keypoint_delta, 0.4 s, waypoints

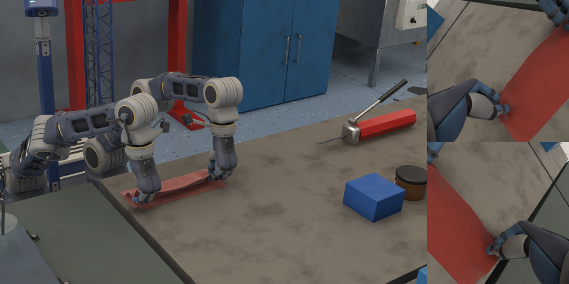R -120 795 1263, -24 90 36, 50 44 -75, 0, tips 16 34 106, 17 44 106, 5 40 106, -11 38 102. L 39 795 1376, -28 90 34, -46 -43 78, 0, tips 14 -33 105, 18 -43 106, 4 -40 106, -10 -38 102. Camera 1720, 2 45 89, 100 -5 0

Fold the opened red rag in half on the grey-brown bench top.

R495489508511516476536518444t496491499i501511499m499512498r500516501 L491489504521514489546518450t499512499i500487499m500485499r500486500
